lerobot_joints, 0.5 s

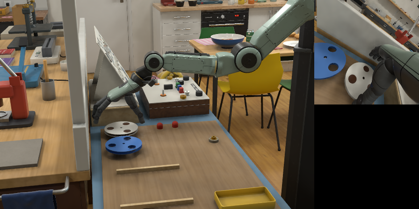R joints 60 40 56 5 -55 -3, 496 -650 67, 8 -3 -100, 53 -84 7, 115, tips 20 -29 138, 27 142 139, 5 141 140, -16 142 135. Torso joints 720. Base. Camera 1725 138 656, -84 -43 -34, -45 89 -2
{"j1.pos": 60.1, "j2.pos": 40.0, "j3.pos": 56.1, "j4.pos": 4.8, "j5.pos": -55.3, "j6.pos": -2.6, "grip.pos": 100, "thumb_x.pos": 19.6, "thumb_y.pos": -29.2, "thumb_z.pos": 137.8, "index_x.pos": 26.9, "index_y.pos": 141.8, "index_z.pos": 138.7, "middle_x.pos": 5.1, "middle_y.pos": 141.5, "middle_z.pos": 139.7, "ring_x.pos": -16.1, "ring_y.pos": 142.5, "ring_z.pos": 134.9, "t1.pos": 719.6, "forward.pos": 0.0, "left.pos": 0.0, "turn_left.pos": 0.0}

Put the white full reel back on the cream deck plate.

{"j1.pos": 60.1, "j2.pos": 40.5, "j3.pos": 53.3, "j4.pos": 5.0, "j5.pos": -53.0, "j6.pos": -2.9, "grip.pos": 100, "thumb_x.pos": 19.7, "thumb_y.pos": -28.6, "thumb_z.pos": 137.5, "index_x.pos": 26.9, "index_y.pos": 141.9, "index_z.pos": 138.5, "middle_x.pos": 5.0, "middle_y.pos": 141.5, "middle_z.pos": 139.7, "ring_x.pos": -16.2, "ring_y.pos": 142.4, "ring_z.pos": 134.9, "t1.pos": 719.6, "forward.pos": 0.0, "left.pos": 0.0, "turn_left.pos": 0.0}
